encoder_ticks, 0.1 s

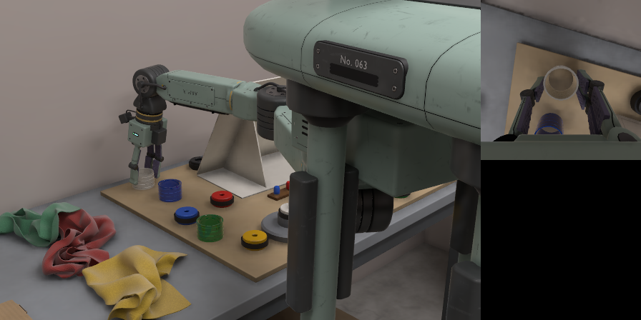R joints 23 94 -91 51 -86 80 0, 950 53 46, 18 9 -98, 47 -88 0, 55. Torso joints 587. Base. Camera -424 534 613, 82 -45 -35, -49 -87 -2
2308,3119,1017,2623,1064,2961,2047,55,587,0,0,2048

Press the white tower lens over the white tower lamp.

2308,3120,1017,2623,1064,2962,2048,45,587,0,0,2048
